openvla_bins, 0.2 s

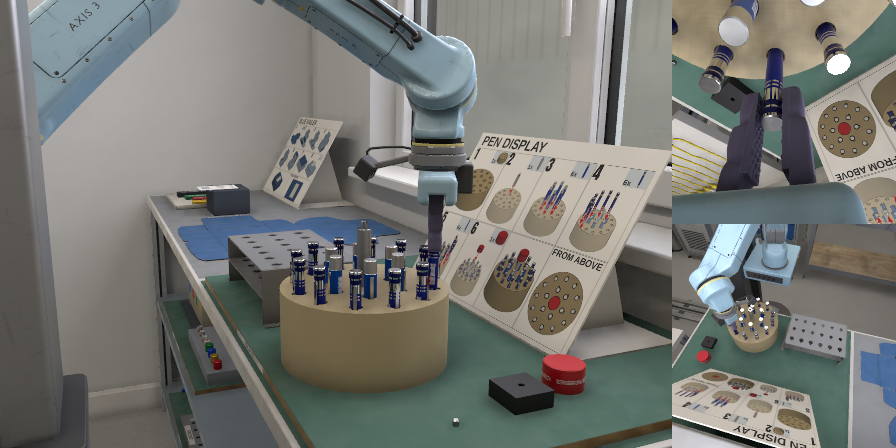R 124 17 801, 0 98 20, 14 -20 97, 14. Camera 350, 0 -98 -20

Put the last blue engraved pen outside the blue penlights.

128 131 129 128 128 128 32
